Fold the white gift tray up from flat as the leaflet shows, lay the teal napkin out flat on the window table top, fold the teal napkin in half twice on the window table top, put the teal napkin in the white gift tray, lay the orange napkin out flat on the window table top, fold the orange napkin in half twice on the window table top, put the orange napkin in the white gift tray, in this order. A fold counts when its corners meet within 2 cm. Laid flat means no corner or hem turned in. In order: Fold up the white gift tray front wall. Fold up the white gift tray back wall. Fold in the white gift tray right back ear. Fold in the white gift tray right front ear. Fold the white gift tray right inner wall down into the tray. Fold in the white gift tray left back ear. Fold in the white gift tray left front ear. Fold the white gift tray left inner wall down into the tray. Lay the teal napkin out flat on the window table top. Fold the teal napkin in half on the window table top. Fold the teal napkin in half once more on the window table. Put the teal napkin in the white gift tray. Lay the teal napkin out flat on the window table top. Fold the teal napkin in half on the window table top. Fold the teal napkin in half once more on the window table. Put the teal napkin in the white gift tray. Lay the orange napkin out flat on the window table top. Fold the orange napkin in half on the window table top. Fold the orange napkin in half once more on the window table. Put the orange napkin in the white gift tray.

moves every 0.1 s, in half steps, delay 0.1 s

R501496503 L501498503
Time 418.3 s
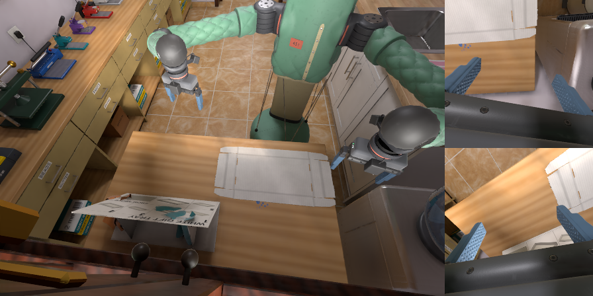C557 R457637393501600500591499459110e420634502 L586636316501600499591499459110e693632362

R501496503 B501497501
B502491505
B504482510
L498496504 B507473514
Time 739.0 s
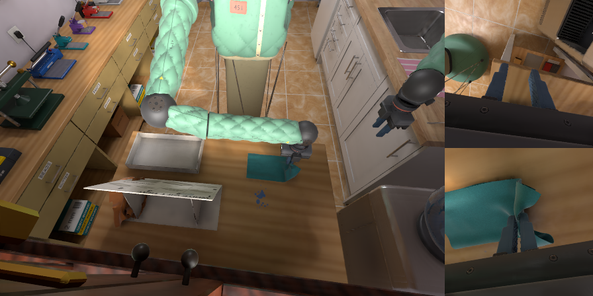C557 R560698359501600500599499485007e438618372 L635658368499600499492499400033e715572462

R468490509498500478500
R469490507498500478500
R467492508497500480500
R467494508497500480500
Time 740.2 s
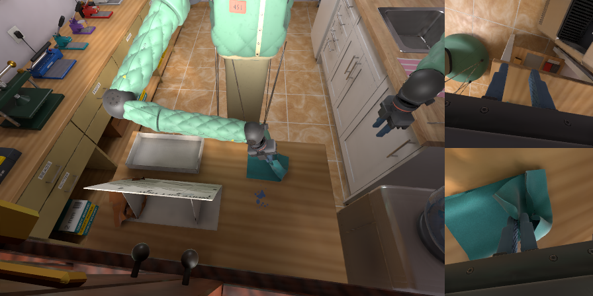C557 R541700363546589495588454486007e396629393 L635658368499600499492499400033e715572462

R473518508497500480500
R473520508497500480500
R475520507497500480500e468518537
R481518505497500481500
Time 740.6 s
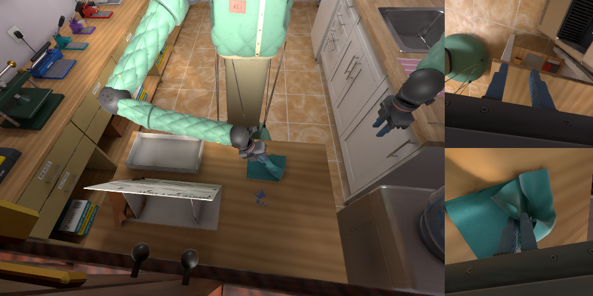C557 R535704365559581493580441487007e385634403 L635658368499600499492499400033e715572462

R488514504498500484500
R491510505498500488500
R497502503
hold
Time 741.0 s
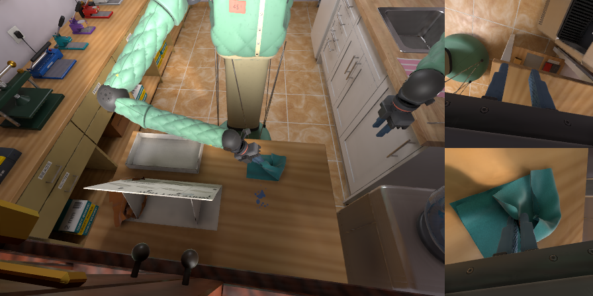C557 R533707365566574492573433488007e380637410 L635658368499600499492499400033e715572462

hold
hold
R490498503
R483498504
R475498503
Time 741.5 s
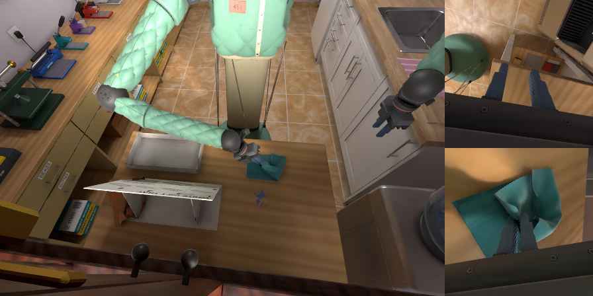C557 R532707365566574492573433489007e380637410 L635658368499600499492499400033e715572462

R471496503
R470496505
R472498506
R476500505
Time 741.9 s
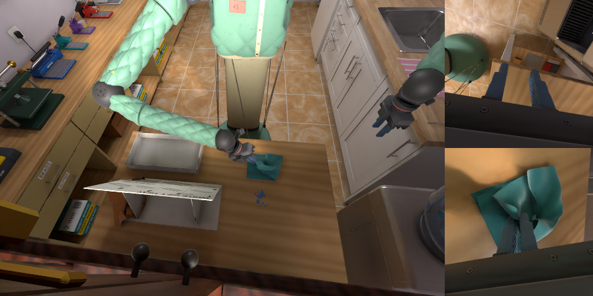C557 R526707366567574492573433489007e375636413 L635658368499600499492499400033e715572462

R485500505501500498503e494490498
R492496503
R495494502500500500507
R497494503
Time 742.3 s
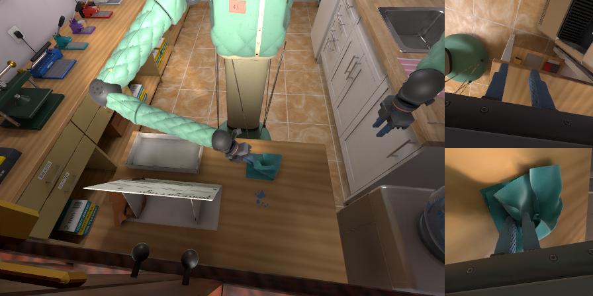C557 R523707366567574492573432488019e373634414 L635658368499600499492499400033e715572462

R497494503
R485494505
R470492505
R457488506
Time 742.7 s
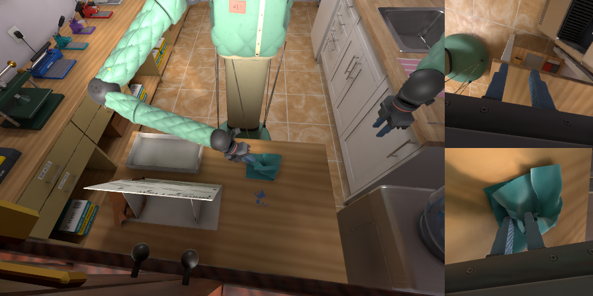C557 R521706366567574492573433488019e372633415 L635658368499600499492499400033e715572462

R452480506500500500504
R457474506500500504500
R472468506501500509504
R490468504503500514500
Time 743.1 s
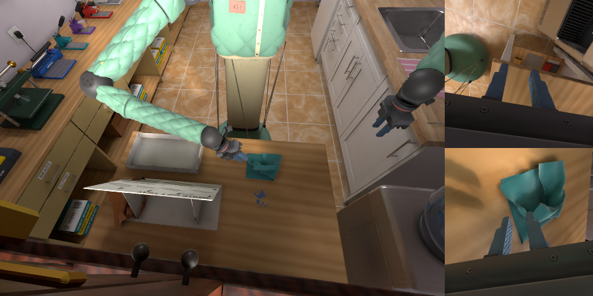C557 R512702367565575492574434488024e365629420 L635658368500600499492499400033e715572462

R502472501503500519500
R508472501503500520500e527474455 L499498502
R506472502503500520503
R504470502503500520500
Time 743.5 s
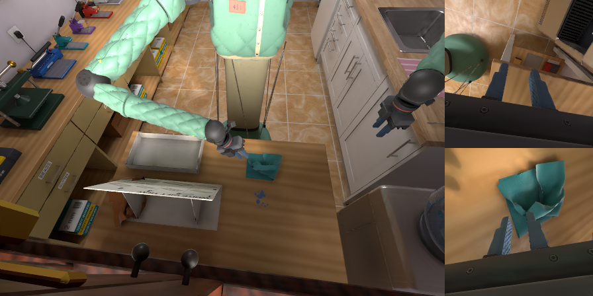C557 R513697367555583493582445487027e367624414 L635658368499600499492499400033e715572462

R506472502501500518500
R503476503502500516500
R501482503502500512500
R501490503
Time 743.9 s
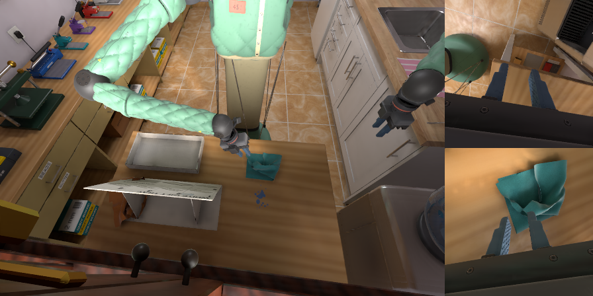C557 R514692367544590495589456486027e371619408 L635658368499600499492499400033e715572462

hold
hold
hold
R500502500497506497500
R503506499496514494500
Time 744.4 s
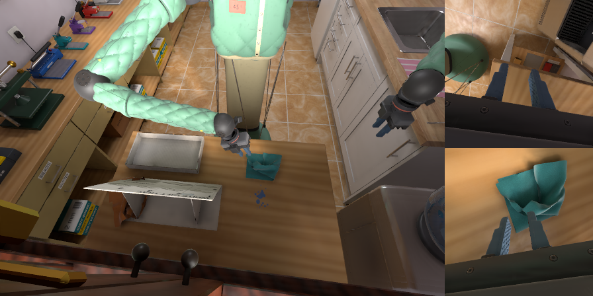C557 R514691367543590495589457486027e372618406 L635658368499600499492499400033e715572462

R504512500494522489500
R506514502493528486503
R507516503491530485500
R506514500491530485500e501548530
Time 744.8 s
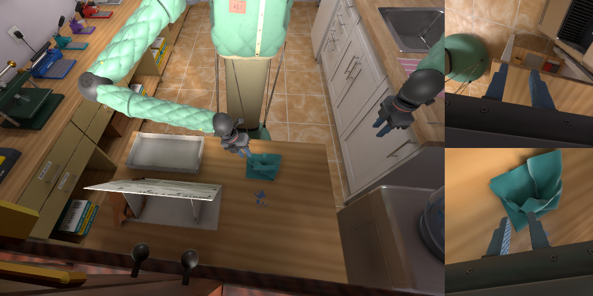C557 R515694367547587485583450474027e370625411 L635658368499600499492499400033e715572462

R507516499491530485496
R507518499491530485495
R506518500491530485500
R504514502491530485500
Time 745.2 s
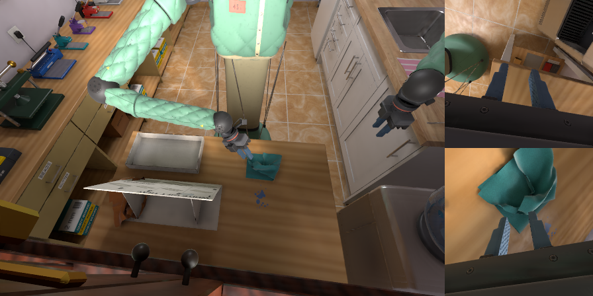C557 R517698366551580469570440461027e370636420 L635658368499600499492499400033e715572462

R504514502490530487500e511562543
R502514501492526488500
R502510501493520491500
R501508503495516491500
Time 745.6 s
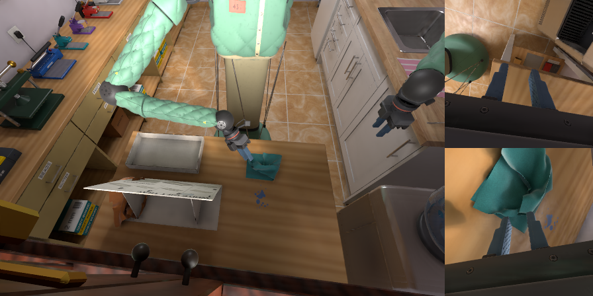C557 R518701366550573454555432451025e371649429 L635658368499600499492499400033e715572462

R501502503498510495503
R499500502498504499500
R497498501
R497498503500500500496
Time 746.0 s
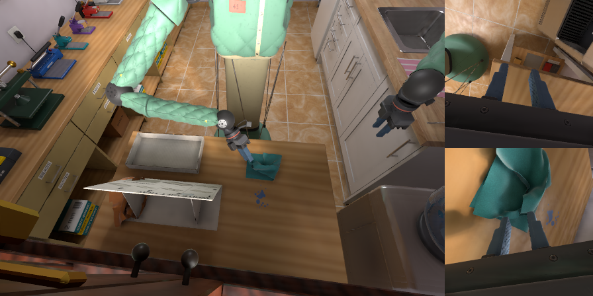C557 R519703366549570448548429449028e372654434 L635658368499600499492499400033e715572462

hold
R499496502
hold
hold
hold
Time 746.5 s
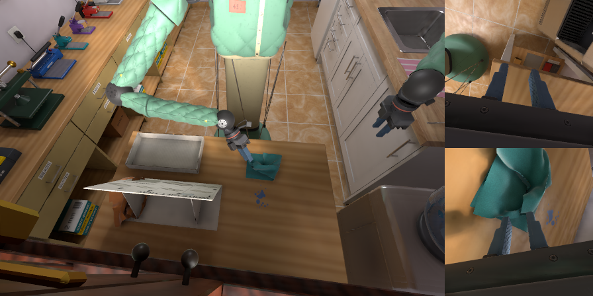C557 R518703366549571448548429449024e372654434 L635658368499600499492499400033e715572462

hold
hold
R499500502
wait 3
R503498499
R507500494
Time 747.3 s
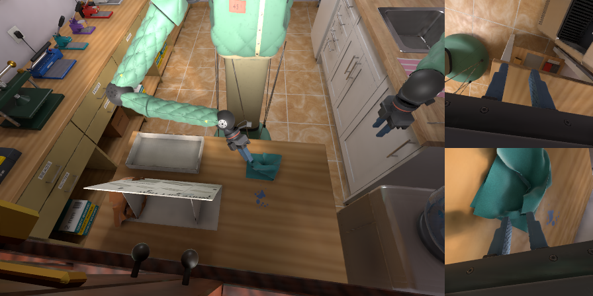C557 R519703366549571448548429449024e373654434 L635658368499600499492499400033e715572462

R510504491
R511504489
R512504487
R510502485e517500479
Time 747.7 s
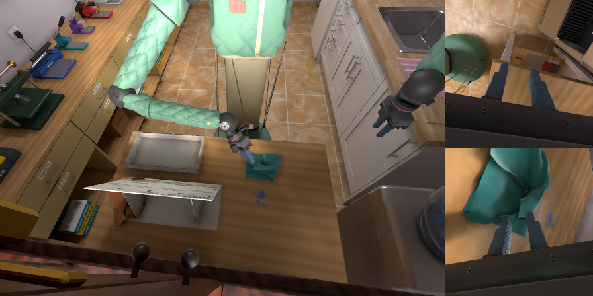C557 R521704363549570448548429449024e375656432 L635658368499600499492499400033e715572462

R512500486
R513498488
R510500491
R505500493
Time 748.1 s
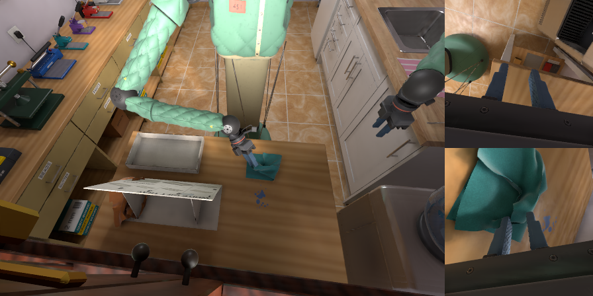C557 R524705360549571448548429449024e378656429 L635658368499600499492499400033e715572461

hold
R499498502
hold
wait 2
R490486515
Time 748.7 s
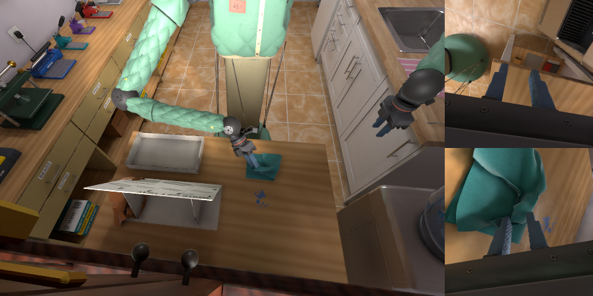C557 R525705359549571448548429449024e379657429 L635658368499600499492499400033e715572462

R483478526498502499500
R488482525498514499500e499512513
R497492518500524500500
R501496513500530500500
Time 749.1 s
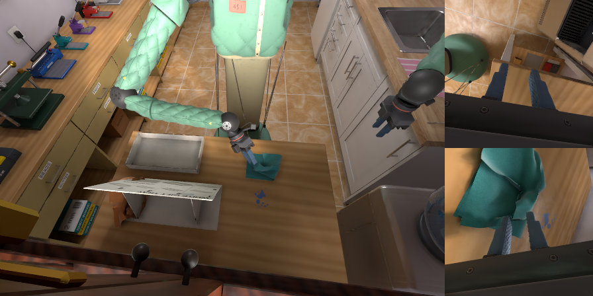C557 R522702362547570446546429447024e377657431 L635658368499600499492499400033e715572462

R501496513500532500500
R502496512500534500500
R502496512500532500500e543544511
R500496515498532499500
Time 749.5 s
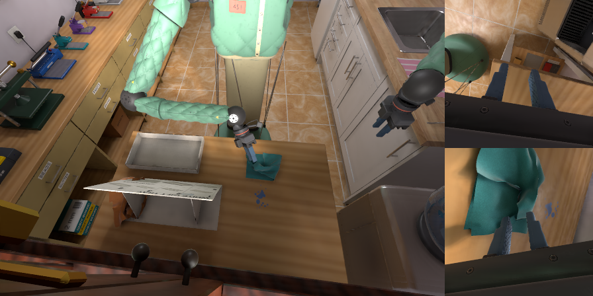C557 R523702365533570437533429438024e384667436 L635658368499600499492499400033e715572462

R498496514497532501500e552552527
R499496513499526502500e549552533
R500498511500516500500e538542528
R498498506500508500500
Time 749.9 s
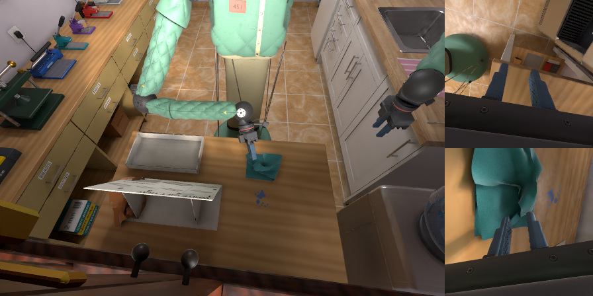C557 R523702367519570431519429432024e393677442 L635658368499600499492499400033e715572461

R497498501
hold
hold
R501498503498494499500
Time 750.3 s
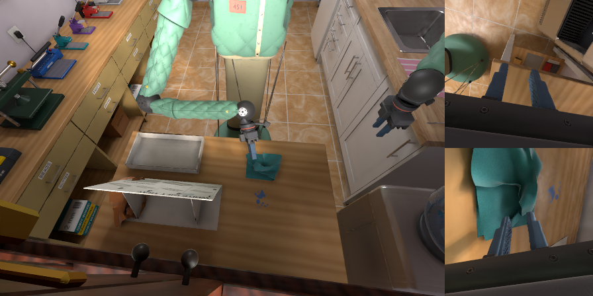C557 R523702367516571431517429431024e395680444 L635658368499600499492499400033e715573461

R506498502500486500500
R506500500500478500500
R509500499500472500500
R511498500502470501500e474466472
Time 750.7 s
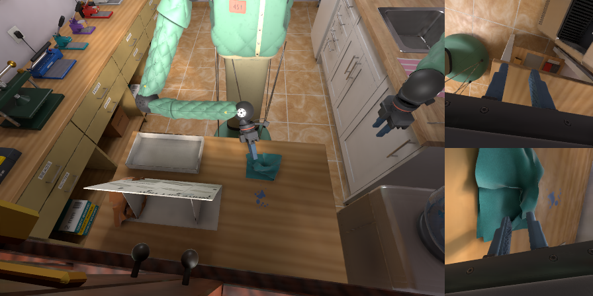C557 R525702367522570433523429434024e393678443 L635658368499600499492499400033e715573461

R511498500502470501500
R508498501500470500500
R510498502500468500500e476462469
R509498504502468501500
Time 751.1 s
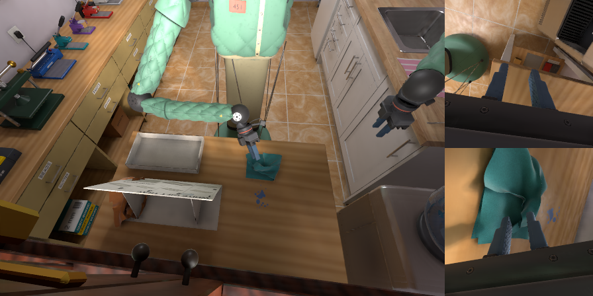C557 R527702367536571439538429440024e387671439 L635658368499600499492499400033e715572461

R508500501502470501500
R508500501502470501500
R507498503502470501500e484454459
R507496503500468500500
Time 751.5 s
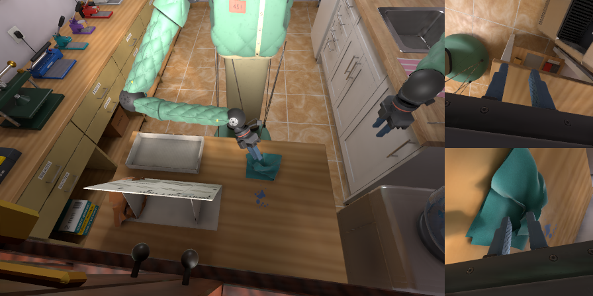C557 R529703367548572450551430449024e382663433 L635658368499600499492499400033e715572461

R507498503502468501500
R507498503502470501500
R508496501503470499500
R509500504502468501500e498444447
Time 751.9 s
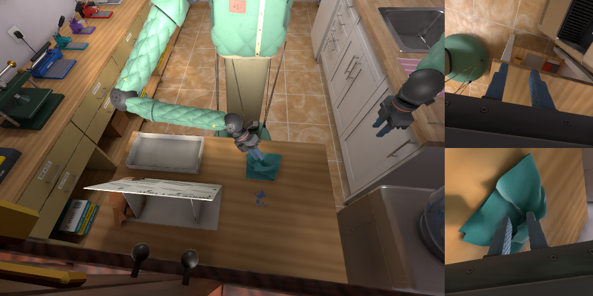C557 R531703367558572462562431462024e379654425 L635658368499600499492499400033e715572461

R507500503502470501500
R509504504502470501500
R512508503502470501500
R510508502499470502500
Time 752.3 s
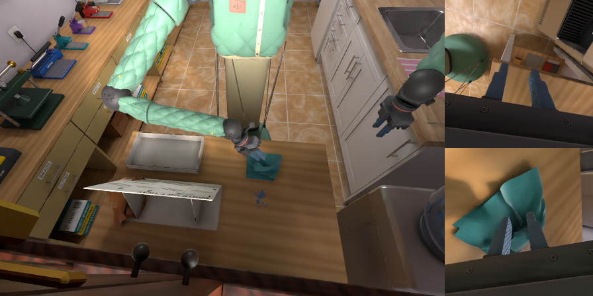C557 R533704368564573477569432476024e378643416 L635658368500600499492499400033e715572462

R506506500499474502500e517450448
R506506502502480501500
R506504502502484501500
hold
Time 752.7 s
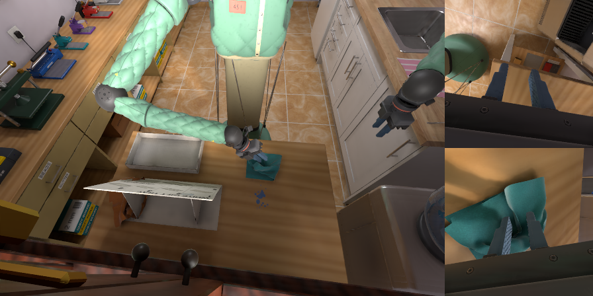C557 R535706367567574489573432489024e381634407 L635658368499600499492499400033e715572462

hold
hold
hold
R499500502
R502502501
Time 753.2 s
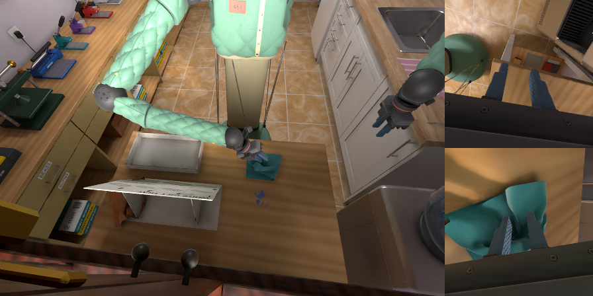C557 R536706368567574492573433491024e382632405 L635658368499600499492499400033e715572462

R508500501
R511500500
R513498499
R513496501
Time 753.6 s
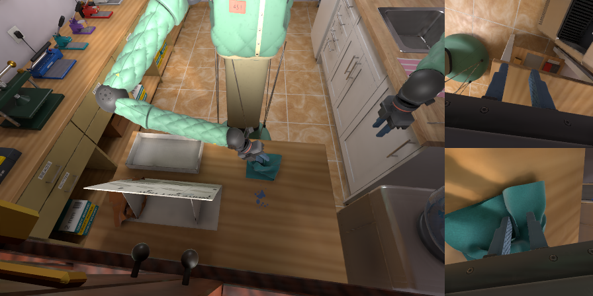C557 R537707367567574492573433491024e383633404 L635658368499600499492499400033e715572462

R513496501
R513498501
R510498502
R506498502
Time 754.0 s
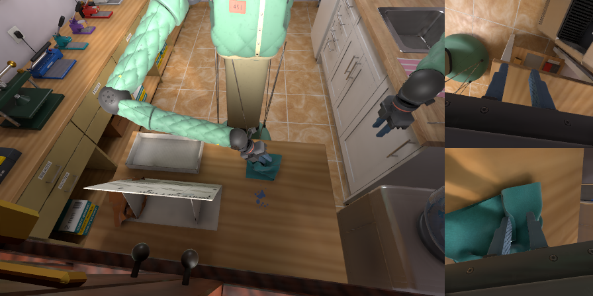C557 R540707367567574492573433491024e386635403 L635658368499600499492499400033e715572462

hold
hold
hold
R499498502500500500495
R499500502500500500490
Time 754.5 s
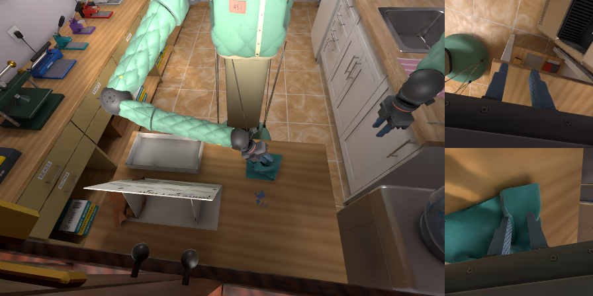C557 R541707367567574492573433491024e386635403 L635658368499600499492499400033e715572462

R497500503
R495500502500500500496
R495502502
R497502503
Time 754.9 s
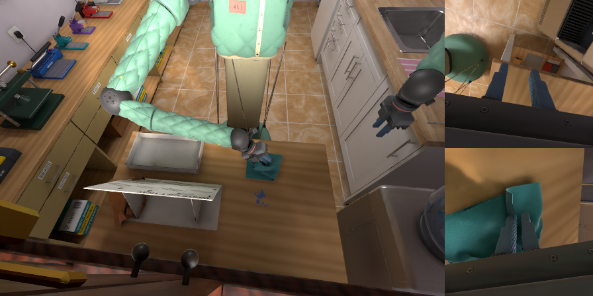C557 R541708367567574492573433491010e386635403 L635658368499600499492499400033e715572462

R497502503
R497500503
R497500503498500499490
hold
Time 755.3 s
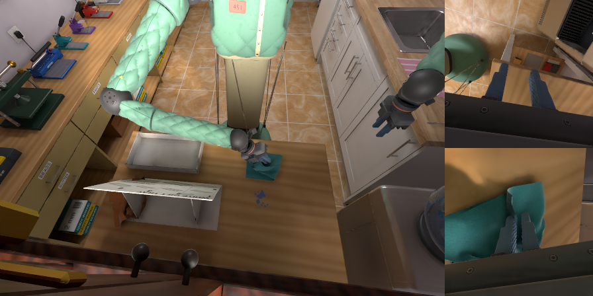C557 R540708367567574492573433491010e386635403 L635658368499600499492499400033e715572462

hold
R498498504
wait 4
R495494502
R488492502
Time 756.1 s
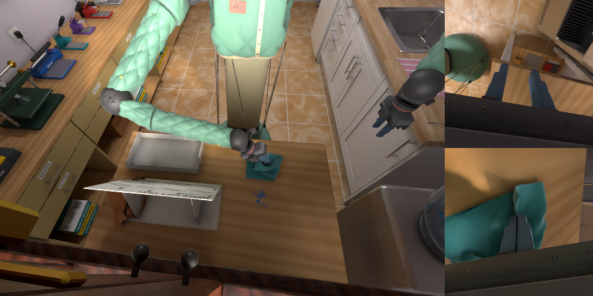C557 R540709367567574492573432492001e386636404 L635658368499600499492499400033e715572462

R483490504e494482493
R481488505
R481488505
R481488505
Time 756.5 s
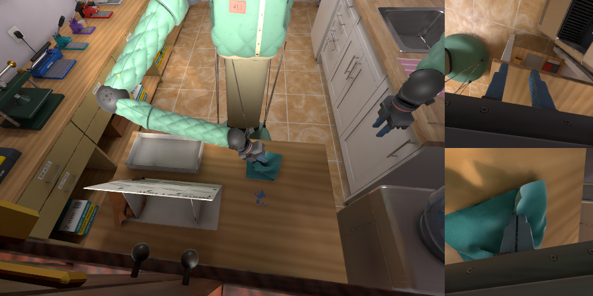C557 R537707367567574492573433492001e383633404 L635658368499600499492499400033e715572462

R483488504
R488490502
R495494502
hold
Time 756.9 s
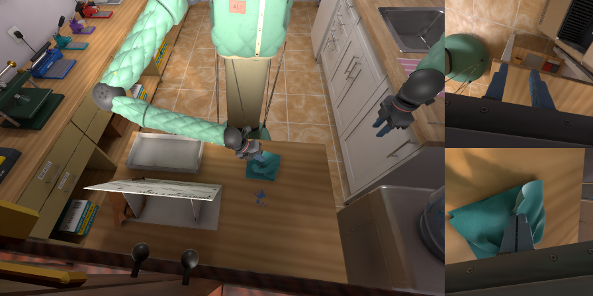C557 R534706367567574492573432492001e380631406 L635658368499600499492499400033e715572462

hold
hold
hold
R494498504
R488498504
